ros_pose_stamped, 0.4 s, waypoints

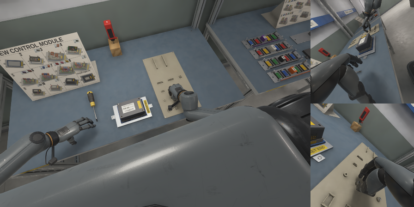R 421 -250 896, 9 -5 -99, 100 -2 9, 15, tips 17 31 124, 25 63 124, 6 62 124, -13 40 66. L 372 279 921, 7 -12 -99, -47 87 -14, 96, tips 17 16 120, 29 -109 121, 6 -110 123, -18 -110 119. Base. Head -20 66. Camera 106 -21 1637, 38 -14 -91, -35 -94 0
right_pose: {position: {x: 0.4208, y: -0.2503, z: 0.8964}, orientation: {x: 0.716, y: 0.697, z: 0.016, w: 0.049}}
right_gripper: {position: 0.0152}
right_thumb: {thumb_x: 0.0169, thumb_y: 0.0308, thumb_z: 0.1238}
right_index: {index_x: 0.0249, index_y: 0.0628, index_z: 0.1243}
right_middle: {middle_x: 0.0056, middle_y: 0.0622, middle_z: 0.1245}
right_ring: {ring_x: -0.0131, ring_y: 0.0402, ring_z: 0.0665}
left_pose: {position: {x: 0.3720, y: 0.2794, z: 0.9209}, orientation: {x: -0.245, y: 0.967, z: -0.067, w: 0.019}}
left_gripper: {position: 0.0960}
left_thumb: {thumb_x: 0.0175, thumb_y: 0.0158, thumb_z: 0.1203}
left_index: {index_x: 0.0294, index_y: -0.1090, index_z: 0.1213}
left_middle: {middle_x: 0.0056, middle_y: -0.1104, middle_z: 0.1232}
left_ring: {ring_x: -0.0183, ring_y: -0.1097, ring_z: 0.1193}
base: {forward: 0.0000, left: 0.0000, turn_left: 0.000}
head: {pan: -0.353, tilt: 1.155}

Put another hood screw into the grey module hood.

right_pose: {position: {x: 0.4178, y: -0.2490, z: 0.8830}, orientation: {x: 0.716, y: 0.697, z: 0.016, w: 0.049}}
right_gripper: {position: 0.0155}
right_thumb: {thumb_x: 0.0167, thumb_y: 0.0300, thumb_z: 0.1236}
right_index: {index_x: 0.0252, index_y: 0.0620, index_z: 0.1242}
right_middle: {middle_x: 0.0056, middle_y: 0.0623, middle_z: 0.1244}
right_ring: {ring_x: -0.0132, ring_y: 0.0402, ring_z: 0.0666}
left_pose: {position: {x: 0.3720, y: 0.2797, z: 0.9207}, orientation: {x: -0.245, y: 0.967, z: -0.067, w: 0.019}}
left_thumb: {thumb_x: 0.0175, thumb_y: 0.0154, thumb_z: 0.1203}
left_index: {index_x: 0.0290, index_y: -0.1091, index_z: 0.1213}
left_middle: {middle_x: 0.0056, middle_y: -0.1106, middle_z: 0.1232}
left_ring: {ring_x: -0.0185, ring_y: -0.1097, ring_z: 0.1192}
head: {pan: -0.352, tilt: 1.155}
